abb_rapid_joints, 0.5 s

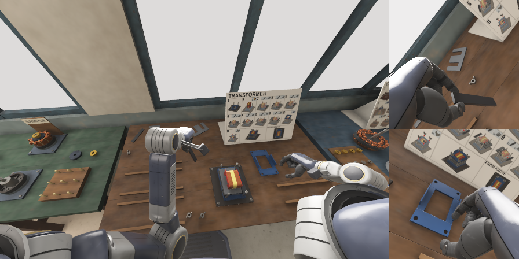R joints -52 -59 83 106 81 -61 -21, 310 -444 887, 1 18 -98, 100 -2 1, 24, tips 15 20 124, 15 74 125, 6 43 74, -10 41 66, -21 39 59. L joints -69 32 41 117 -21 -99 -10, 415 -15 984, 4 -2 -100, -91 41 -4, 6, tips 15 -33 124, 16 -61 125, 6 -46 63, -10 -43 56, -22 -42 51. Torso joints 593. Base. Camera 109 -10 1454, 65 -7 -76, -10 -99 0
T_ROB_R: MoveAbsJ [-52.5,-58.8,83.5,105.7,81.0,-60.8,-21.4], vmax, fine, tool0;
T_ROB_R: g_MoveTo 23.7;
T_ROB_R: Set_thumb [15.2,19.8,124.4];
T_ROB_R: Set_index [14.6,73.6,125.2];
T_ROB_R: Set_middle [6.5,43.4,74.0];
T_ROB_R: Set_ring [-9.9,40.6,65.9];
T_ROB_R: Set_little [-21.3,39.0,59.2];
T_ROB_L: MoveAbsJ [-69.3,31.7,41.4,116.9,-20.9,-98.8,-10.4], vmax, fine, tool0;
T_ROB_L: g_MoveTo 6.0;
T_ROB_L: Set_thumb [15.4,-32.5,123.8];
T_ROB_L: Set_index [15.8,-61.4,125.1];
T_ROB_L: Set_middle [6.4,-45.6,62.7];
T_ROB_L: Set_ring [-10.0,-43.1,55.9];
T_ROB_L: Set_little [-21.9,-42.0,50.6];
Set_torso [593.4];
Set_base [0.0,0.0,0.0];

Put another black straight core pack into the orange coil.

T_ROB_R: MoveAbsJ [-52.5,-58.7,83.4,105.7,81.0,-60.7,-21.4], vmax, fine, tool0;
T_ROB_R: g_MoveTo 23.9;
T_ROB_R: Set_thumb [14.6,19.8,124.4];
T_ROB_R: Set_index [14.4,73.2,125.2];
T_ROB_R: Set_middle [6.4,43.5,74.1];
T_ROB_R: Set_ring [-10.0,40.9,65.9];
T_ROB_R: Set_little [-21.1,38.9,58.8];
T_ROB_L: MoveAbsJ [-70.1,30.7,42.5,118.6,-9.9,-102.4,-21.9], vmax, fine, tool0;
T_ROB_L: g_MoveTo 0.0;
T_ROB_L: Set_thumb [16.1,-44.5,120.2];
T_ROB_L: Set_index [17.4,-50.3,122.0];
T_ROB_L: Set_middle [6.3,-44.8,63.3];
T_ROB_L: Set_ring [-10.1,-43.3,55.9];
T_ROB_L: Set_little [-21.6,-42.0,50.5];
